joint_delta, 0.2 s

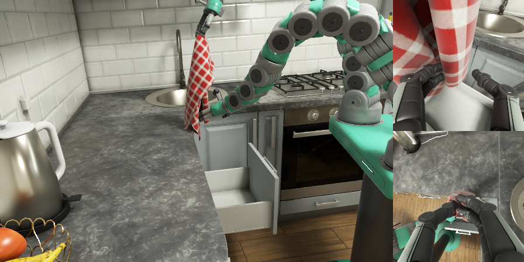R joints 42 6 -16 11 56 30 59, 705 -210 1240, 44 27 -86, 34 -93 -12, 0, tips 0 -6 145, 12 5 147, -12 3 147. L joints -31 13 10 28 -31 -11 89, 694 -204 901, 61 -64 -47, -72 -69 0, 50, tips 0 34 145, 12 -33 147, -12 -33 147. Camera 598 1085 1324, 11 -93 -36, -99 -9 -6

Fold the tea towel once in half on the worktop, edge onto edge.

R500500500500500500501500t500516492i500487494m500488494 L485501562487303525547499t500500500i500501500m500501500
